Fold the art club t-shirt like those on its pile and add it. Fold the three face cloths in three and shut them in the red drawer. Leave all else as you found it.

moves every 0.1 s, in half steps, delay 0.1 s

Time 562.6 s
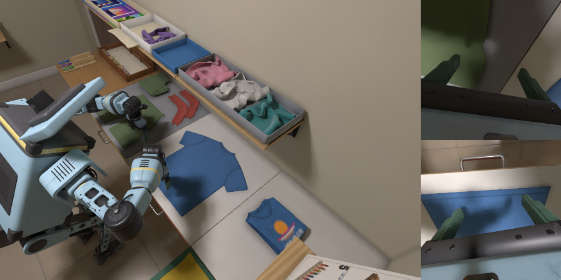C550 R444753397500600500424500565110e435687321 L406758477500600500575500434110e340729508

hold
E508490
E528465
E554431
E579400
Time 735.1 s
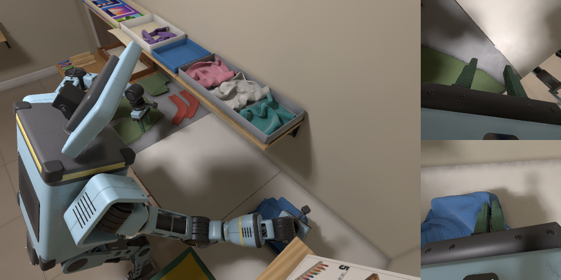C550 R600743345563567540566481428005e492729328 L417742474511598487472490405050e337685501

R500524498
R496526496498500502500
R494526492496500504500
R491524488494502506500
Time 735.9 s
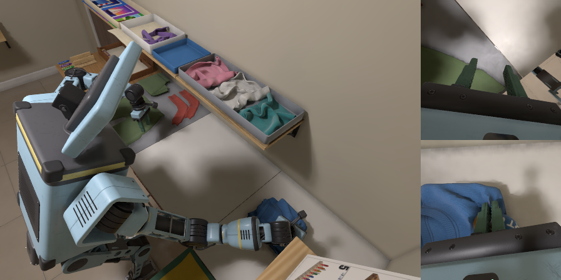C550 R597753342559572536567481428005e490731327 L417742474511598487472490405050e337685501

R494512494494502510500
R494510496494500508500
R494510496494500506500
hold
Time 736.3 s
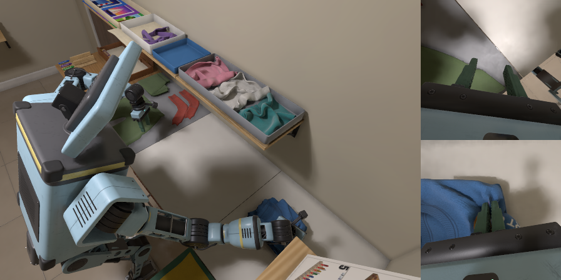C550 R596754341555577533568482429005e491730326 L417742474511598487472490405050e337685501

hold
hold
R502508498500500502514
R502508496500500504525
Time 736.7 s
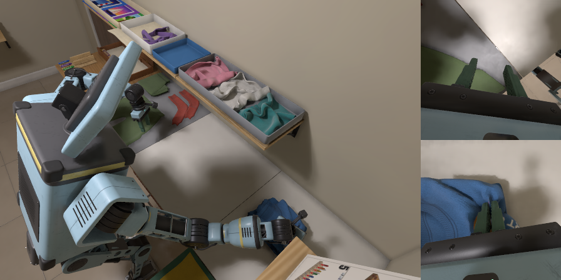C550 R596754340555577532568481429009e491730326 L417742474511598486472490405050e337685501

R504506496496498506500
R502506498492498508517
R504504496492500510500
R502500496493500512509
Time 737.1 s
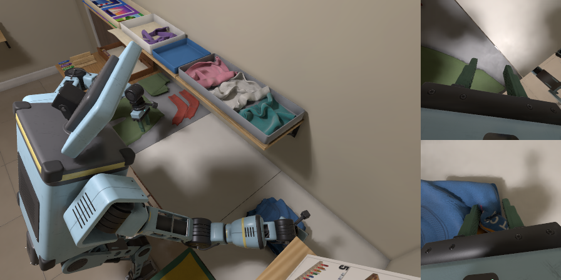C550 R597754339552580530569482430045e493727326 L417742474511598487472490405050e337685501

R500484496490500510500
R494470498490500510500
R494454498492500508500
R492446502492498508500
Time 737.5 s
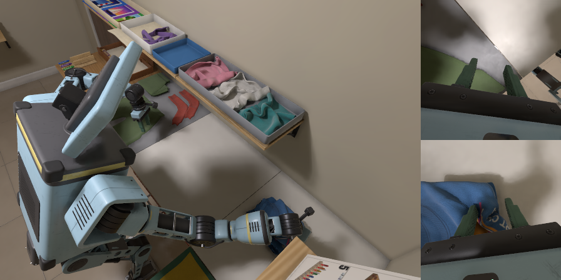C550 R596749338545586524570483430052e497723326 L417742474511598487472490405050e337685501

R492444508492500508500
R493450514492500508500
R494470510496500506500
hold
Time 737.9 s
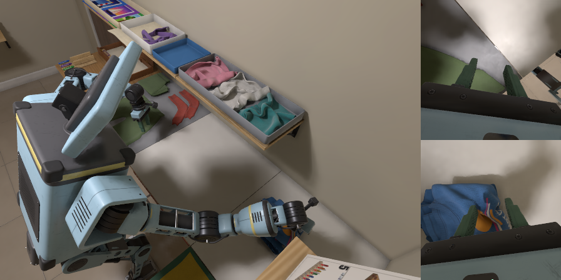C550 R595738340540589520571483432052e500717328 L417742474511598487472490405050e337685501

hold
R500500500
hold
R498500500496494500500
R498500500492490502500
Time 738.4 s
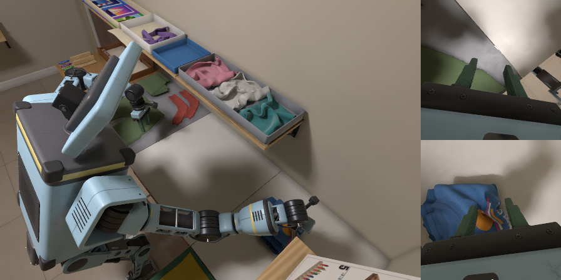C550 R595738340540590520571484431052e501717328 L417742474511598487472490405050e337685501

R498500500490486502500
R498502500488482501500
R496502500484478501500
R496502500482474503500
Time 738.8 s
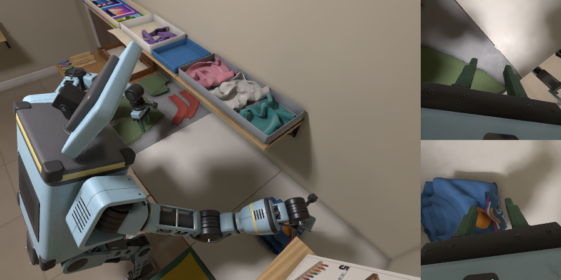C550 R594738340537591518578480440052e502715328 L417742474511598487472490405050e337685501

R498500498480472503500
R498500498480472503500
R496500500478470503500
R496500498478470503504
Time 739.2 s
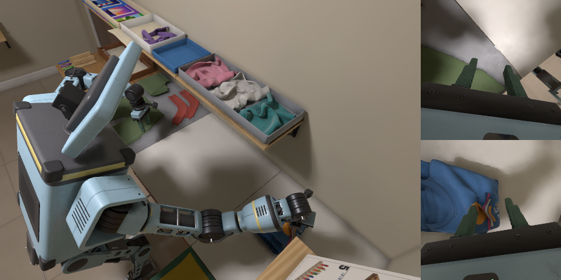C550 R594738340532594511588474461052e503712327 L417742474511598487472490405050e337685501

R498502498480472503500
R498502498480470505500
R498502498478470505500
R498500498478470503500
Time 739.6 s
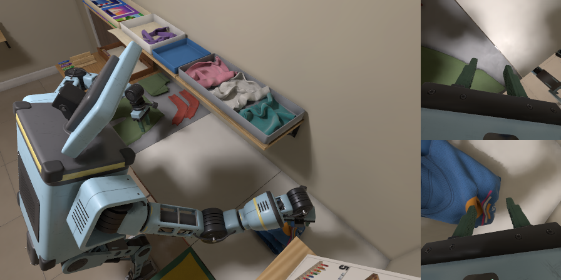C550 R593738340528596503595473486056e505709326 L417742474511598487472490405050e337685501

R498500498480470503500
R500500498480472503500
R500502498478472503500
R498502498478470503506
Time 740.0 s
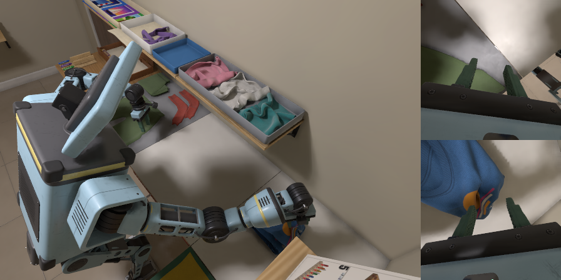C550 R593739339526596492596475515056e506707326 L417742474511598487472490405050e337685501

R498502496480470503500
R500502496480470503500
R500502498478470503500
R500502498478472503500
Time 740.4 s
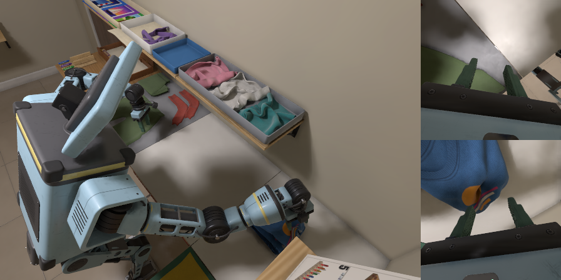C550 R592739339527595484591481537062e506707326 L417742474511598487472490405050e337685501

R502502498480472503500
R502502498480470503500
R502502498478470503500
R502504498480472503500
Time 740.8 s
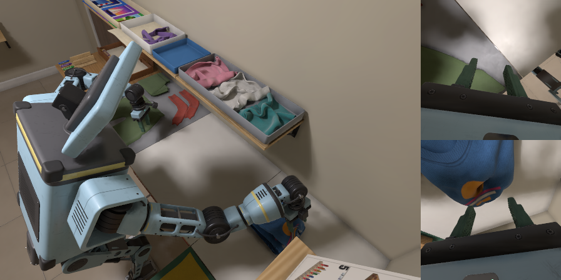C550 R593739338529592475581490558062e506707326 L417742474511598487472490405050e337685501

R502510498484478503500e500502490
R500520498488484501500
R498540498494492500500
R498556500
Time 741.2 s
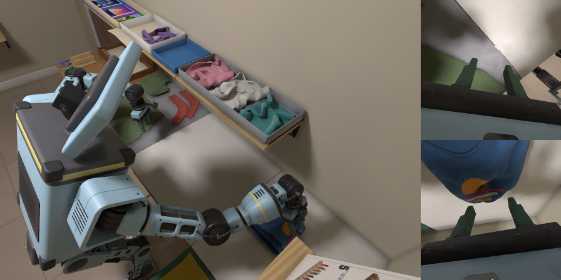C550 R593742338533589469569500572062e506708324 L417742474511598486472490405050e337685501

R500554500
R502540500
R502520500
R500508502
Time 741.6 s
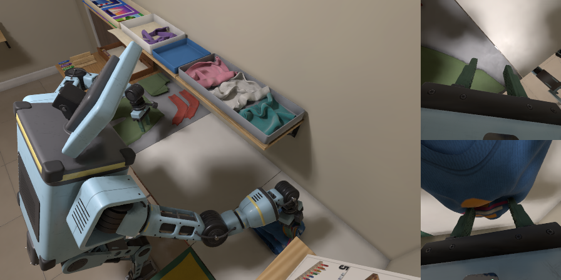C550 R593752337533589468569500572062e504711325 L417742474511598487472490405050e337685501

hold
hold
hold
R500502498
R500504498
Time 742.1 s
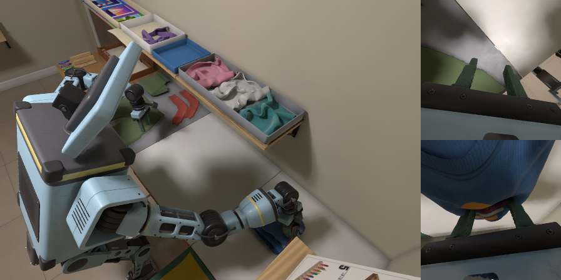C550 R593753338533589469569500572062e504711325 L417742474511598487472490405050e337685501

R500506500
R500506500
R500506500
hold
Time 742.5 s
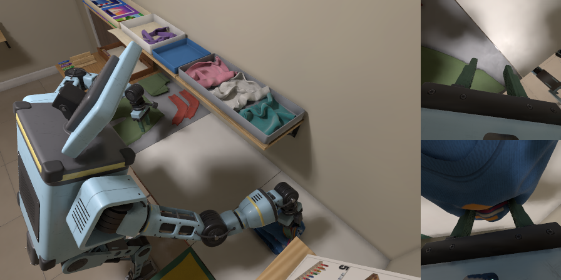C550 R593754338533589469569500572062e504712325 L417742474511598487472490405050e337685501

R498504500
R500504500
R500504500
R500504500
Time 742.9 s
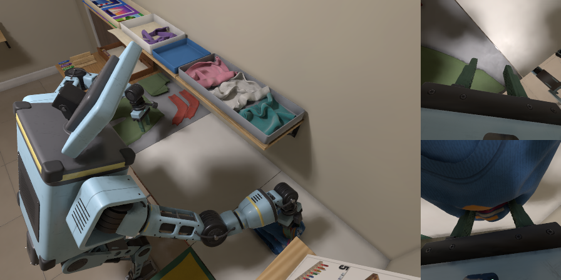C550 R593755338533589469569500572062e504712325 L417742474511598487472490405050e337685501

hold
R500504500
R500504500
R500504500
R500504500
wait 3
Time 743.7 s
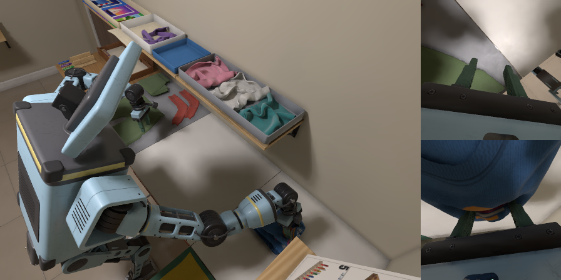C550 R593755338533589469569500572062e504712325 L417742474511598487472490405050e337685501

R500504498500500502506
R498504498
R498502496500500500506
R496502494
R496502494500500500506
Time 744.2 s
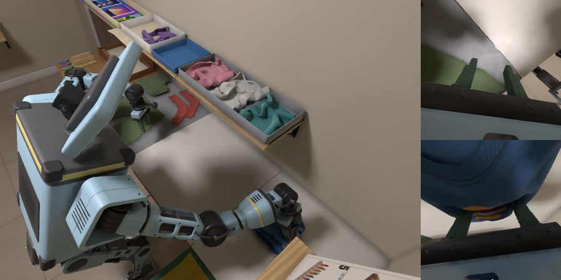C550 R592755337533589469569500572074e504712324 L417742474511598487472490405050e337685501

R496504496
R496504496500500500506
R496504494
R498504494500500502507
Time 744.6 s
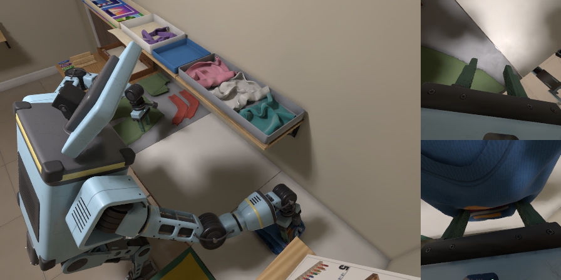C550 R591755336533589469569499572085e503714323 L417742474511598487472490405050e337685501

R498506494
R496504496498500500506
R496504494498500500500
R496506494500500502506
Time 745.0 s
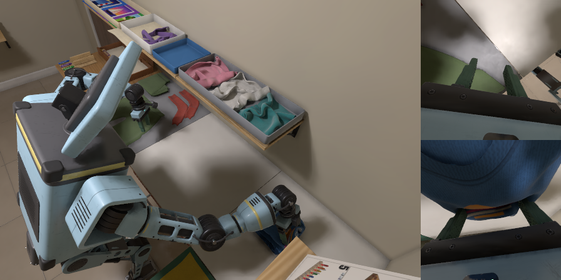C550 R591756336533589469569500572098e502715322 L417742474511598487472490405050e337685501

R496506494500500502500
R496504496498500500507
R496504494
hold
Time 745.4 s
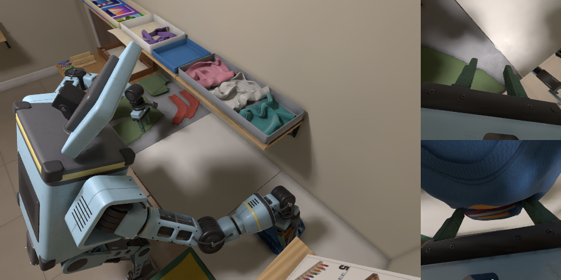C550 R590756335533589469569499572110e502716320 L417742474511598487472490405050e337685501

R498506496500500502500
hold
hold
hold
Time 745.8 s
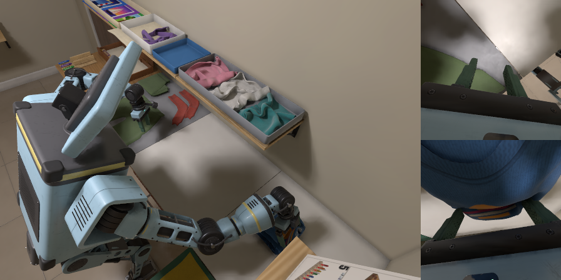C550 R589756334534589469569499572110e501716319 L417742474511598487472490405050e337685501

hold
R500488500
R498474500
R496460504500500502500
R494454508502500504500
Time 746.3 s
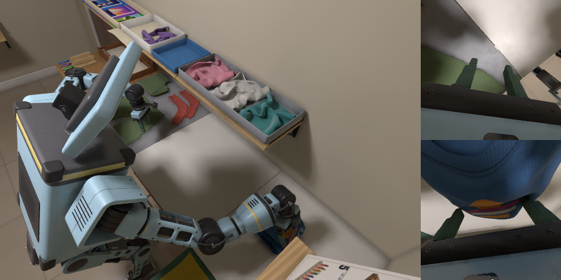C550 R589752334533589469569500572110e502716319 L417742474511598487472490405050e337685501

R491450512506500506500
R489452515508500508500
R485456519508500508500
R481456523508500508500
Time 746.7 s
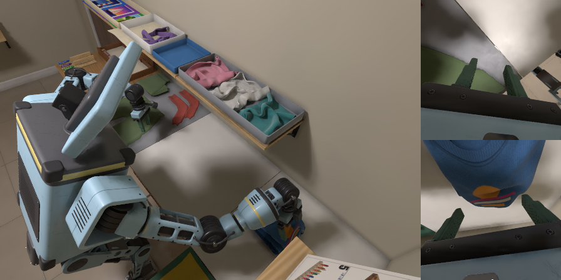C550 R587742337529592473569499572110e503713320 L417742474511598487472490405050e337685501

R479462523508500508500
R483468521506500506500
R491484512
hold
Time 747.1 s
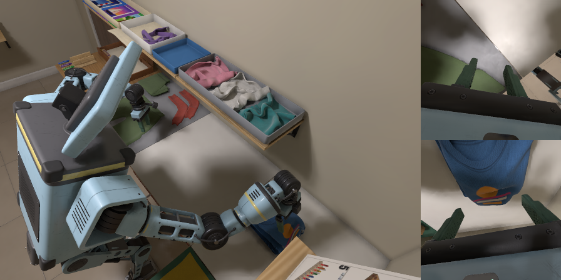C550 R583734342525594478569498573110e505710322 L417742474511598487472490405050e337685501

R500500500
hold
R500500498500500500488
R495504484498502498500
R491510470496502496478
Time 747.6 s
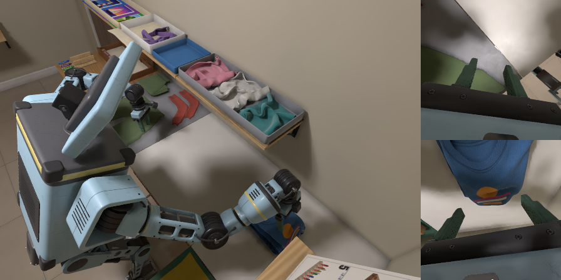C550 R583734342525594478569499573100e505710322 L417742474511598487472490405050e337685501

R486518459494504494500
R486522453492506494475
R490528454490506494500
R494532464490504492489
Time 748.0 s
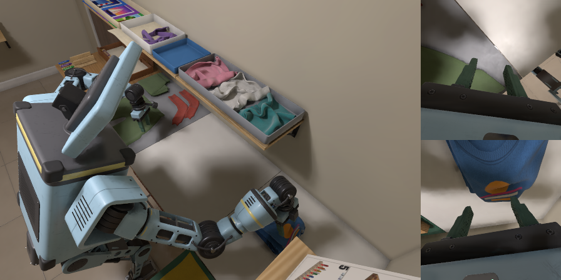C550 R580737334528592473571499570064e502715315 L417742474511598486472490405050e337685501

R499536472
R501538480496502496500
R501546486
R502552490
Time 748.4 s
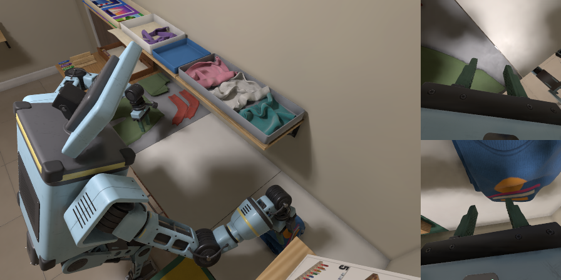C550 R580746327531589467573500569053e497721310 L417742474511598487472490405050e337685501

R504544492
R502534496
R500518498
hold
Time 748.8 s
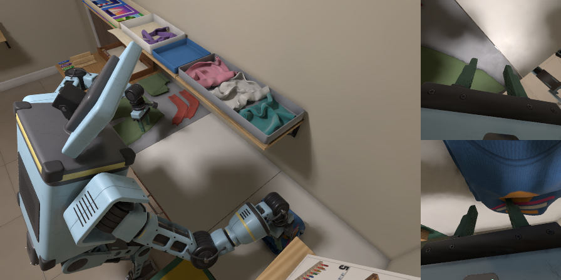C550 R580755326531589467573500569053e496723310 L417742474511598487472490405050e337685501

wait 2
R500502500
hold
R500504500
R500504500
R500504500
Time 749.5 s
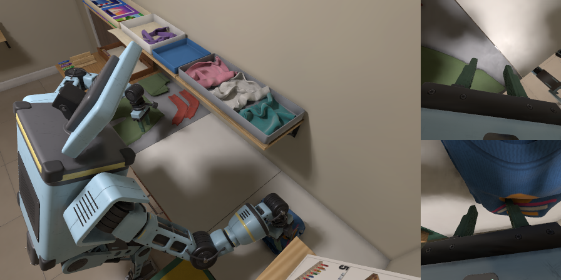C550 R580755325531589467573500569054e496723310 L417742474511598487472490405050e337685501

R500504500
R500504500
hold
R500504500
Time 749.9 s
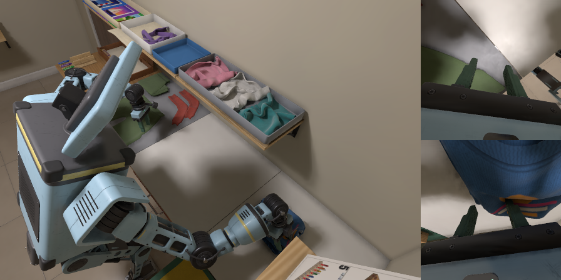C550 R580756326531589467573500569054e496723310 L417742474511598487472490405050e337685501

hold
hold
hold
R500502500500500502494
hold
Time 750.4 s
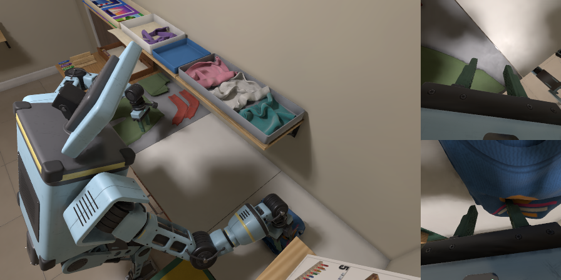C550 R580756326531589468573500569053e495723310 L417742474511598487472490405050e337685501

hold
hold
R500502500500500500493
R502502500
hold
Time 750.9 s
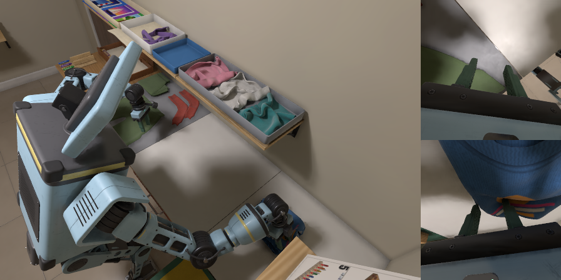C550 R580756326531590468573500569041e496723310 L417742474511598487472490405050e337685501

R500502500
R500504500500500500493
hold
hold
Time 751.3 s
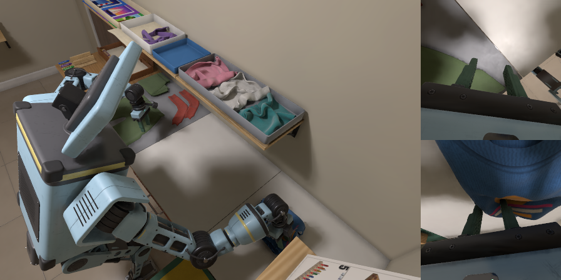C550 R580756326531589468573499569034e496723310 L417742474511598487472490405050e337685501

hold
R500502500498500502492
hold
R500504500
R500504498500500500500
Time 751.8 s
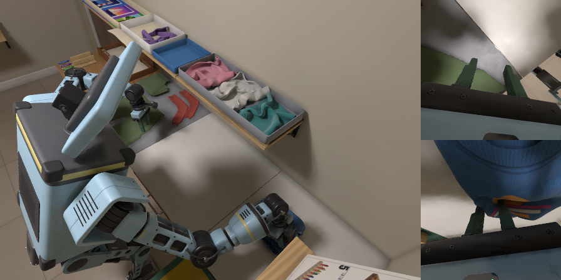C550 R581756326531589468573500569026e496723311 L417742474511598487472490405050e337685501

R500502500500500500494
hold
R502504500
hold
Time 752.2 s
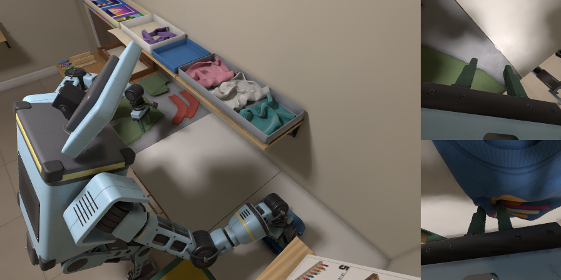C550 R581756326531589468573500569020e496723311 L417742474511598487472490405050e337685501

R500502500500500500493
hold
R500504498
hold
R500504500500500502494
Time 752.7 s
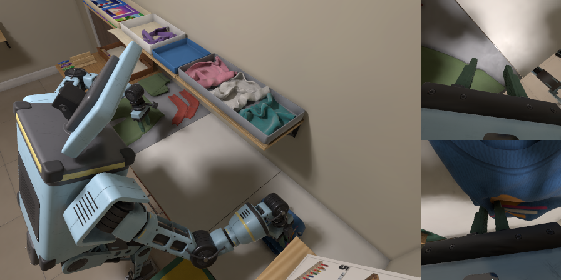C550 R581756326531589468573499569014e496723311 L417742474511598487472490405050e337685501

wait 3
R500502500
hold
R502504500500500500495
hold
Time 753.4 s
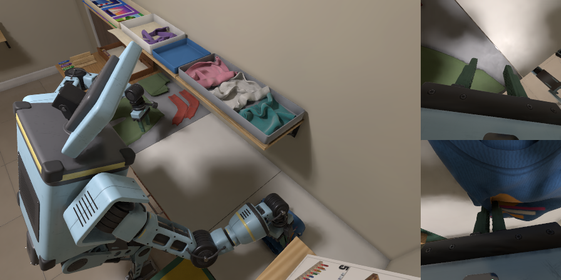C550 R581756326531589468572500569007e496723311 L417742474511598487472490405050e337685501

hold
R500502500
hold
R500504500
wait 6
R500494500
R498488498
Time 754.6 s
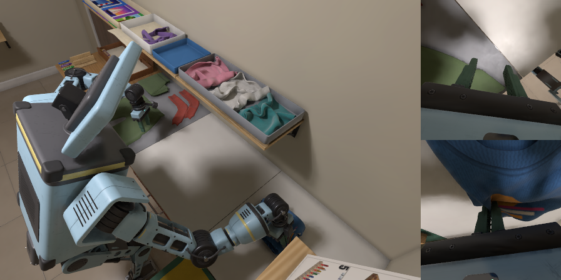C550 R581756326531589468572500569004e496723311 L417742474511598487472490405050e337685501

R496480498
R496472498
R496470498
R494470498
